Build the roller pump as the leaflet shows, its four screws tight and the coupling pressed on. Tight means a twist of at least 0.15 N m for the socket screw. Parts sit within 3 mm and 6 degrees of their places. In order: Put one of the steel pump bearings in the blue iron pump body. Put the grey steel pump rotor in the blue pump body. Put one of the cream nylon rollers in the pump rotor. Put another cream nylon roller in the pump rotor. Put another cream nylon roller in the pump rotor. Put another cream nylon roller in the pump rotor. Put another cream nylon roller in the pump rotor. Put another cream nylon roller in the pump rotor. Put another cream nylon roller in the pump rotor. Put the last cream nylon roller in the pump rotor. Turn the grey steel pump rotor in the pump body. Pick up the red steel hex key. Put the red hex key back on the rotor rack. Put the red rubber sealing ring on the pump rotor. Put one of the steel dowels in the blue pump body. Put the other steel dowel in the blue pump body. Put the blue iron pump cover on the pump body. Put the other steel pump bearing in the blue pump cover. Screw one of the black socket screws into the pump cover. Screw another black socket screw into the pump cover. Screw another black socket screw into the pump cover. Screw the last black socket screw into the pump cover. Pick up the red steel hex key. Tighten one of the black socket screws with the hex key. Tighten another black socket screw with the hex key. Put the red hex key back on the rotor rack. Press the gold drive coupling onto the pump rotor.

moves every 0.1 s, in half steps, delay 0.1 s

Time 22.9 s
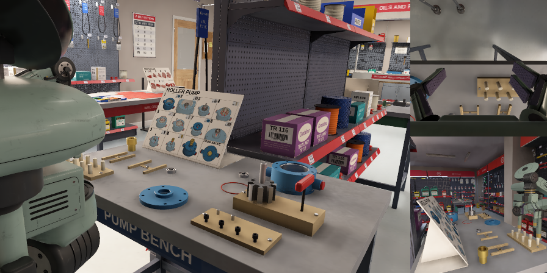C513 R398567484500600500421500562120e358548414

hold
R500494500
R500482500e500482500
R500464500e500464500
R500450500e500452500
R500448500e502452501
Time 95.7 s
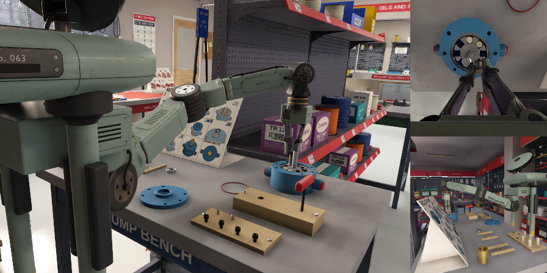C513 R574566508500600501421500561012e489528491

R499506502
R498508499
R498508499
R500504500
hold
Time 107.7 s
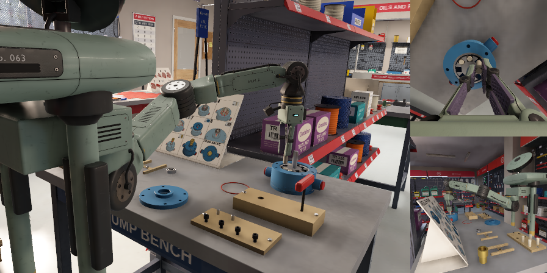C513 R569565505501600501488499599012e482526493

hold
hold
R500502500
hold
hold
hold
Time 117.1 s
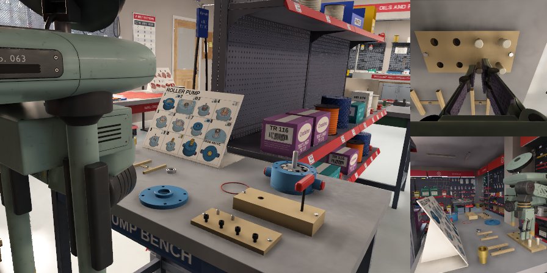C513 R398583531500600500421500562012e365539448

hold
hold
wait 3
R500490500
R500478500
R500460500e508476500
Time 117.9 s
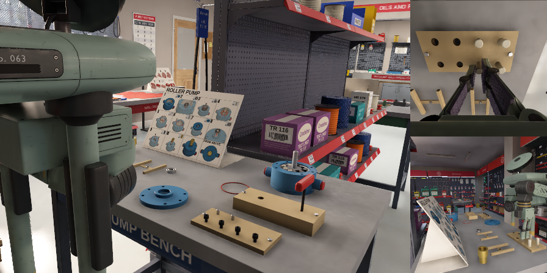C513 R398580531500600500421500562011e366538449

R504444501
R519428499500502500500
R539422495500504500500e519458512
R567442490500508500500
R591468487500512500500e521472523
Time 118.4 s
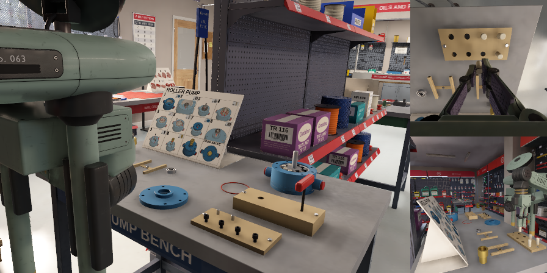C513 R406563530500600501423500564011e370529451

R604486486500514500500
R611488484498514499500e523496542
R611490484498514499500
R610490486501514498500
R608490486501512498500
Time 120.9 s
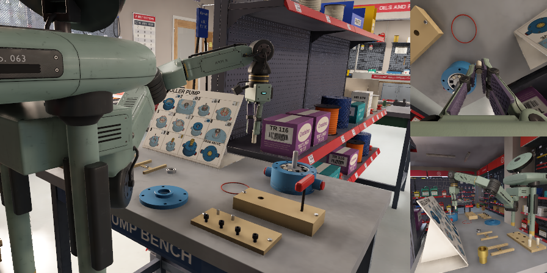C513 R549549510500600500475500597011e465517494

R606490487501512498500
R607492489501512498500
R605500489502514499500
R586526490502512499500
R565554492502508499500e554526478
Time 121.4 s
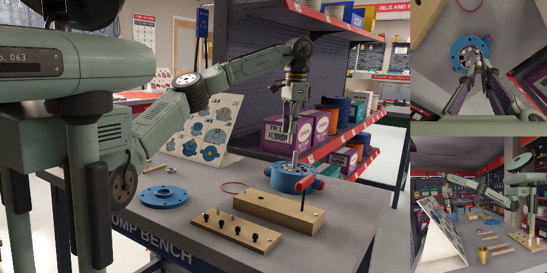C513 R576549506500600500486500599011e495521483

R534568497
R512566501
R499552502
R497532503
R500516500
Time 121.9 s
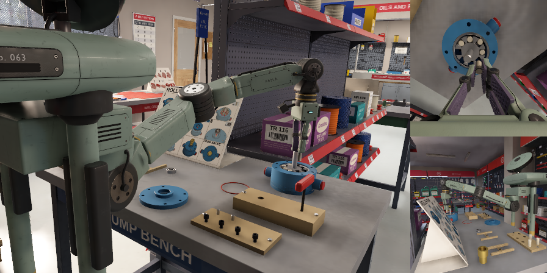C513 R580564506501600500488500599011e495527486

R500508500
R500506500
R499506502
hold
R500502500
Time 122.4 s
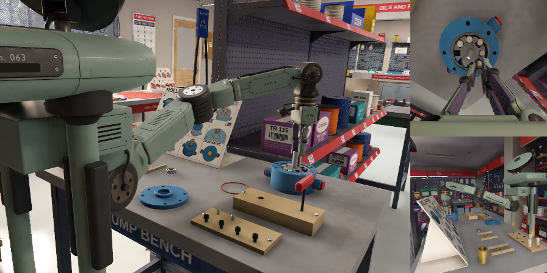C513 R580565506501600500488500599011e495528487

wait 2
R500504500
R500508500
R502508501
R502506501
R502506501
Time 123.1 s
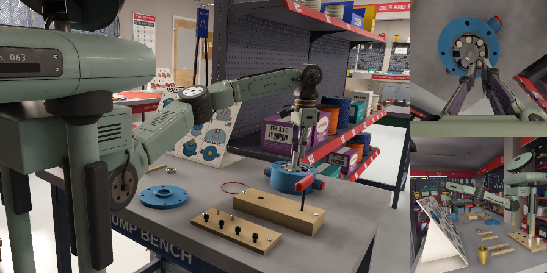C513 R580567506501600500488500599011e495529487

R500508500
hold
hold
hold
hold
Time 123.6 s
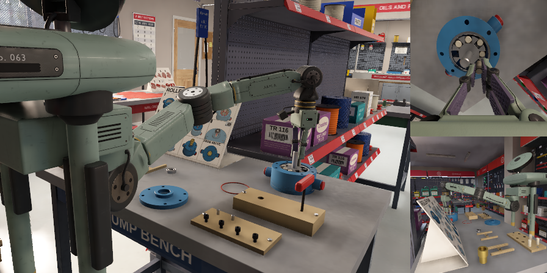C513 R580568506500600500488500599011e494529488

R500506500
R500514500
R501520498e497502503
R501520498
R500518500
R500518500
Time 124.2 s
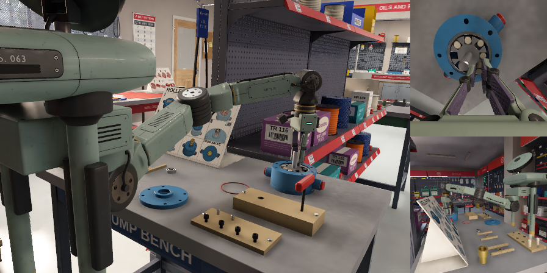C513 R580572506500600501488500599011e493531489

hold
R500502500
hold
hold
R500500500500500500504
R500502500
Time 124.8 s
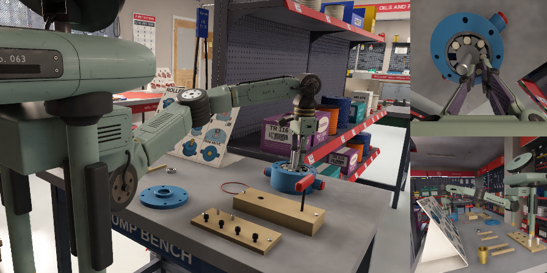C513 R580573506501600500488500599011e493531489

R500502500500500500508
R500502500
R500502500500500500514
R500502500
hold
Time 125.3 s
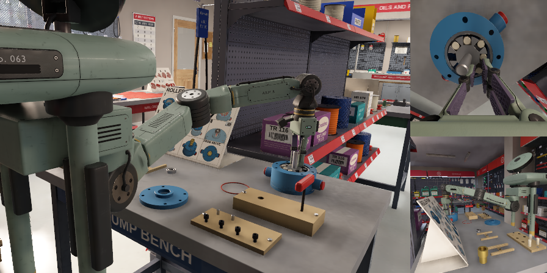C513 R580574506501600500488500599021e493531489

R499502502500500500491
hold
hold
hold
hold
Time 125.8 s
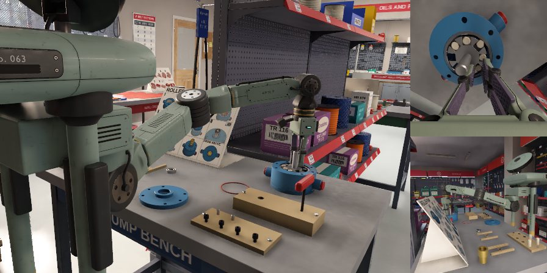C513 R580574506501600500488500599016e493531490

R500502500500500500504
hold
hold
hold
hold
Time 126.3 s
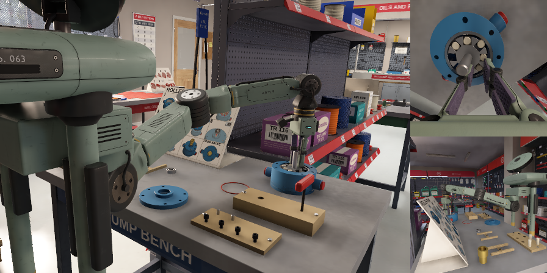C513 R580574506501600500488500599020e493531490

hold
R500492500
R498480499
R500460500
R500442500500500500505
R494420500500498500500e512462474
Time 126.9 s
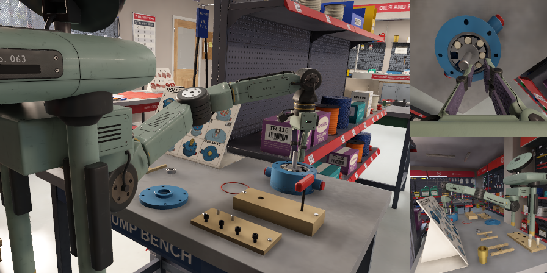C513 R580566506501600500488500599020e494529487

R482412503500494500508
R456430514500484500500
R435466525499474502514
R420490533499468502500e417480536
R414500531500466500514
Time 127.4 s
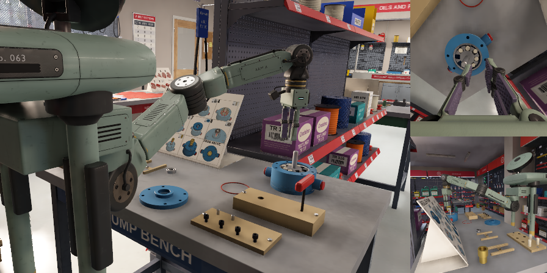C513 R567552510500600501471500596035e484520489

R412504531500466500500
R412506531498466499507e412490524
R414506529498466501500
R413504529498466501506
R415504527499468502500
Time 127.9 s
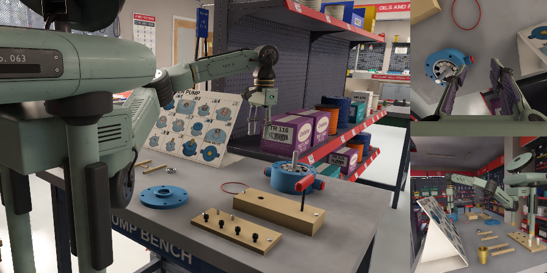C513 R544553518501600501443500582053e460518496

R414504531499468502506
R413504533498468499500
R409508540498470499504
R408510550499478502500e430504498
R412510558499488502503
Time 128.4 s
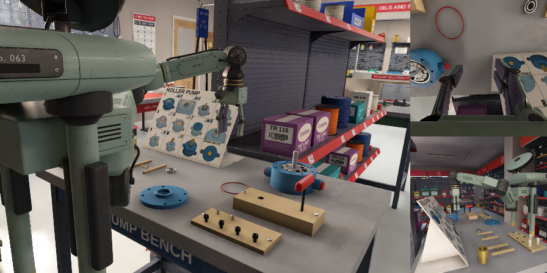C513 R520555529501600501423500564063e439519497

R415512565e447510497
R413514569500498500504
R418512566
R419512564499500502503e465514500
R416514567
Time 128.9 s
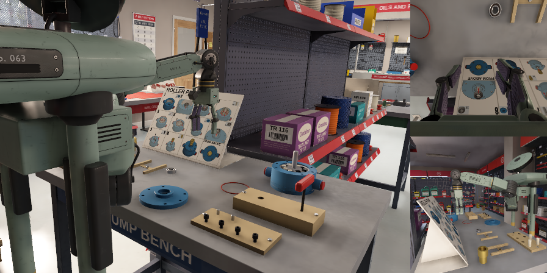C513 R497558546501600500421501562075e426523496

R418516566502500501503e471514498
R416514567
R421510564502500501503
R419510564e491510504
R421512563
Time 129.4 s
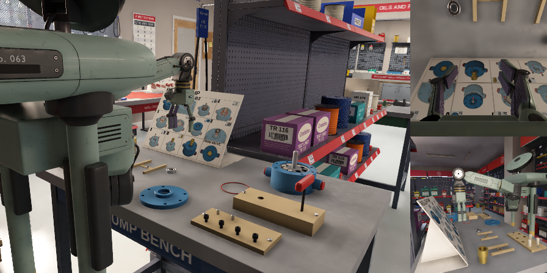C513 R476562564501600500421501562082e420527497

R432510553
R448508541499500502503
R464506529
R480504517502500501500e500498500
R491502508
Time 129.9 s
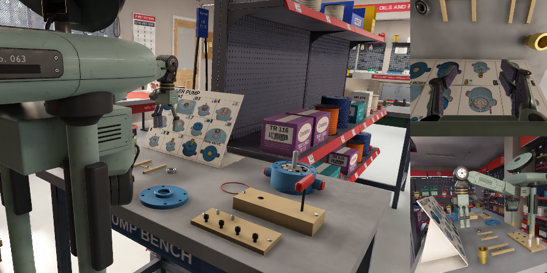C513 R463564574501600500421501562085e421529498

hold
hold
R493502494500500500503
R483500487500500500493
R467500476
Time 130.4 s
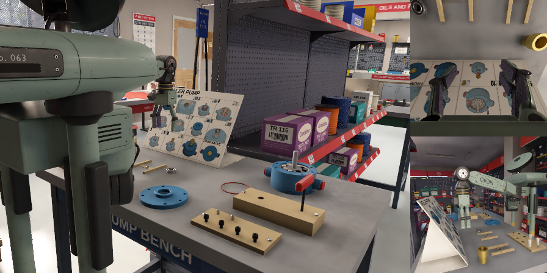C513 R461564573500600500421500562088e418529497

R452502465500500500482
R433504451e421494458
R419502441500500500491
R412500437
R406502435498500499491e413500435
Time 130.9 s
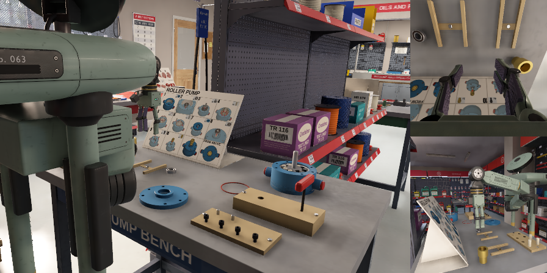C513 R443564560500600502421499562063e397529485

R406506435
R409506434498500499491e427502429
R413506435
R410506436498500501490
R410506436e446510426
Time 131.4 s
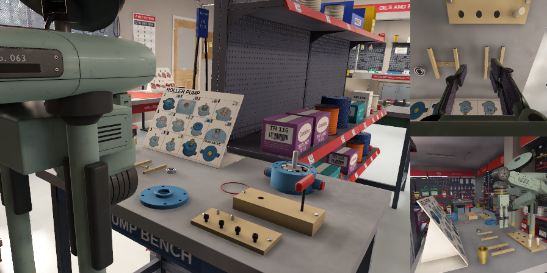C513 R419566542500600502421499562041e377530465

R408504436498500499490
R410502436498500499500e456510421
R412508437498500499492
R421524444e466520430
R430542455e473516434
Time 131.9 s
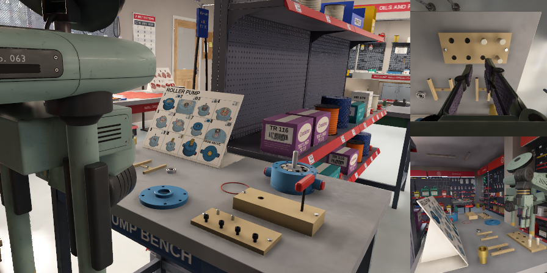C513 R396569526501600501421500562025e365535444

R460558474
R486562490e489524482
R498550499
R500530500e493524502
R501512498
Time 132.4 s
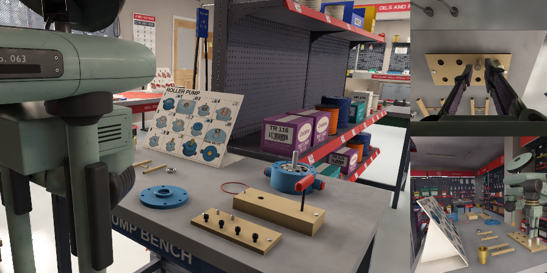C513 R390582522501600500421500562025e362541438

hold
hold
R500500500
R500500500500500500497
R501500498e499512502
R499500496500500500496e497520503
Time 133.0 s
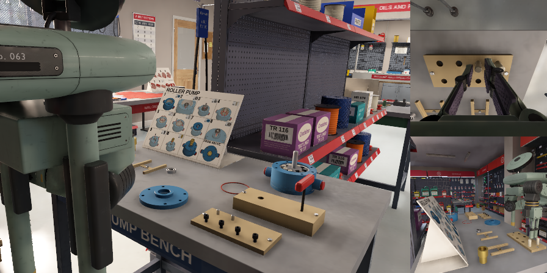C513 R390582522501600501421500562022e361542438

R500502494e495524503
R499500496e497520503
hold
hold
hold
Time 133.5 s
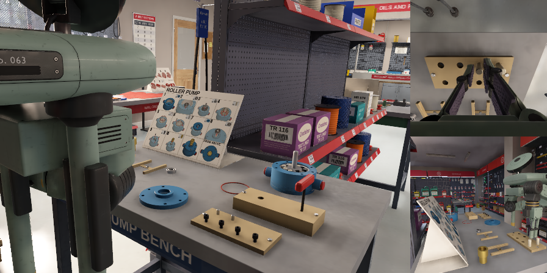C513 R390582521500600501421500562019e361546439

hold
R500500500500500500481
hold
hold
hold
hold
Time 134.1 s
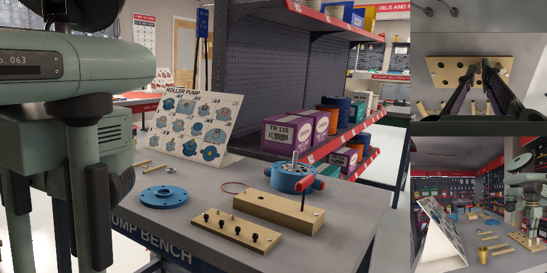C513 R390582521500600501421500562013e361546439

hold
hold
hold
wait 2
R500492500e502488501
R500480500e504474499
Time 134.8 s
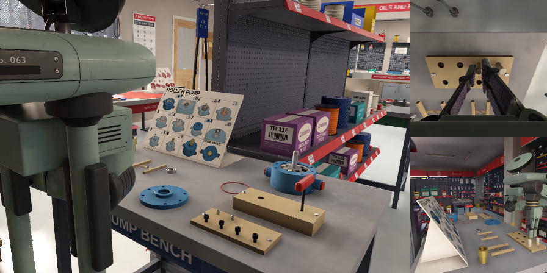C513 R390582521501600501421500562012e361546439

R500460500e509458498
R502442501e515444498
R517426499500498500500e520432502
R538424497500496500500
R570444489500492500500
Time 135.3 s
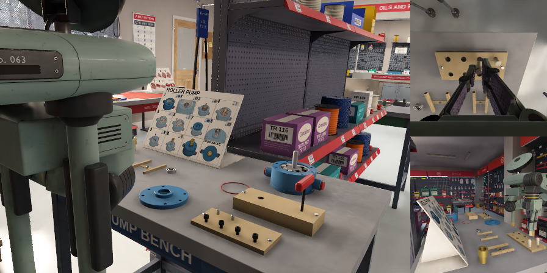C513 R393568521500600501421500561012e365532439

R596472484500488500500
R607488483498486499500
R609492484498488499500e515492540
R609492484499488498500e515502548
R609492482501486498500e521498550
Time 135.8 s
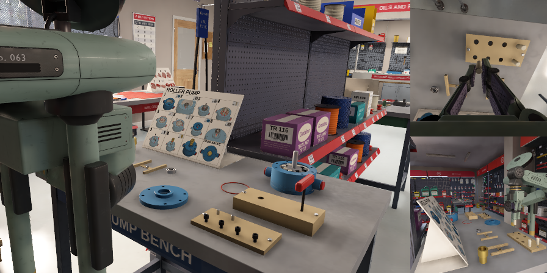C513 R418561517500600500415499552012e369528448

R606494481501486498500e525492551
R605496483500488500500e531494557
R604496485498488499500e537492561
R606494485499486498500e543494567
R604490485501486498500e547496568
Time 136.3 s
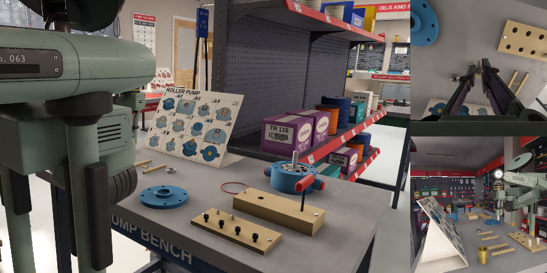C513 R447560512499600500409499541012e378525463

R606492485501488498500e556500572
R608494488501488498500e564500573
R608492488501488498500e571498573
R607492483500488500500e577492564
R609490482501486498500
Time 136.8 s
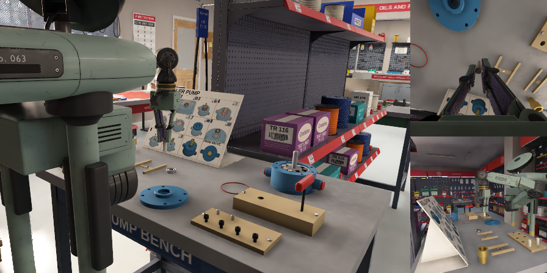C513 R476557508500600500405500530012e397523482

R605492483501486498500
R604490485501486498500
R604492486501488498500e590492543
R604492486501488498500
R606492487501488498500e600504537
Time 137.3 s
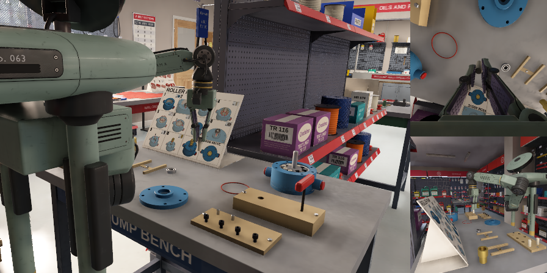C513 R504555504500600500402500518012e421518492

R610492486501488498500e608508531
R611494484501488498500
R611494484500486500500
R607492483501486498500e607500504
R607492481502488499500e608512502
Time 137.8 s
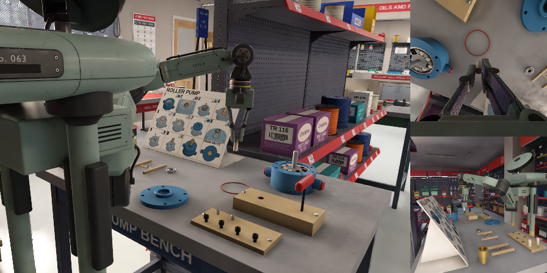C513 R533553499499600500400499506012e450518497

R605492483502488499500
R605492483501488498500
R609492484501486498500
R608496486501486498500
R597512489502488499500e590506464
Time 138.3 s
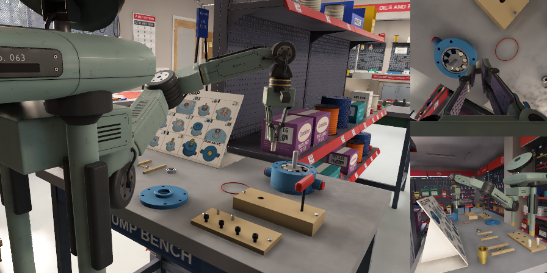C513 R562551494499600500400499494012e480520491

R582530490503490497500
R549548496
R515558500501498498500
R497546503
R497528503
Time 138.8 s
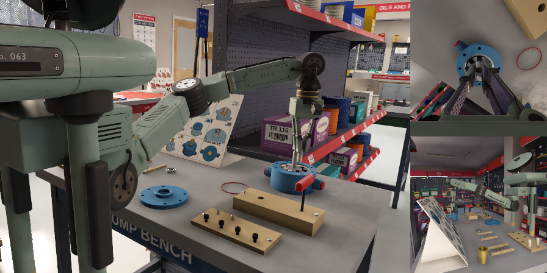C513 R576561492500600500401500488011e489525489

R500516500
R500510500
R500506500e496496499
R500506500
hold
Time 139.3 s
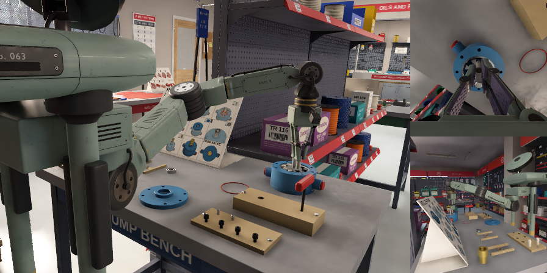C513 R576565492500600500401500488011e488526490

hold
R499502502
hold
hold
hold
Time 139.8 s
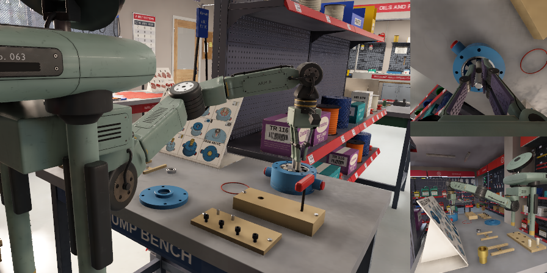C513 R576565493500600500401500488011e488526490

R499500498495500503500
R499500496488500505500
R501500496
hold
hold
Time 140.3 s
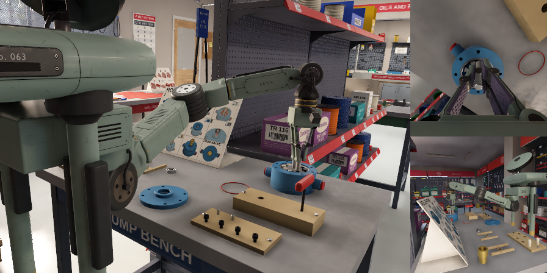C513 R576565492498600495401497488011e490527490

hold
R499502502503500497500
R501502502504500495500
R499502502504500495500
R499504502
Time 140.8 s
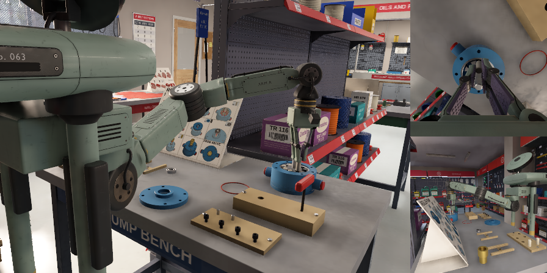C513 R576566492501600497401501488011e488527491

R499506502
R500504500
hold
hold
R500502500
hold
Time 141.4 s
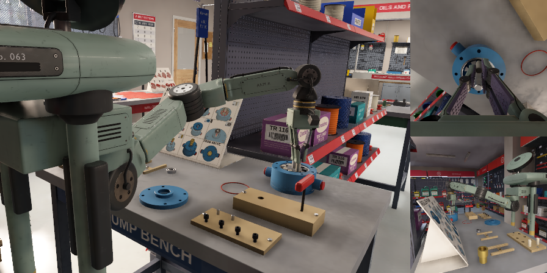C513 R576566492501600497401501488011e488528491

hold
hold
R501502498
R501504498
R500506500
hold
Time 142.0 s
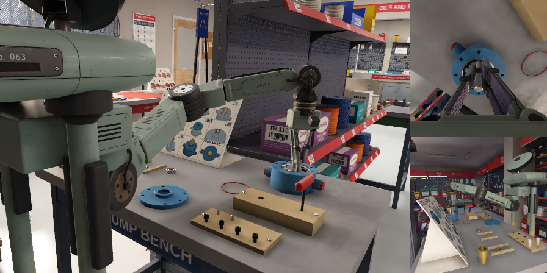C513 R576567492501600497401501488011e488528491

hold
hold
R500506500
R500514500
R500520500
R500520500
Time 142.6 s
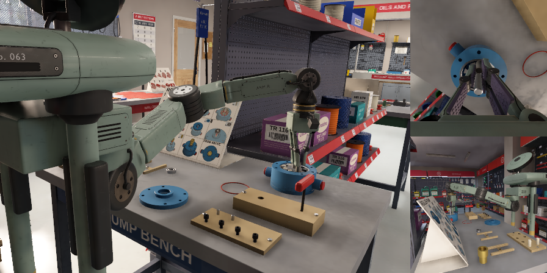C513 R576570492501600497401501488011e487529492

R500518500
R500514500
R500510500
hold
hold
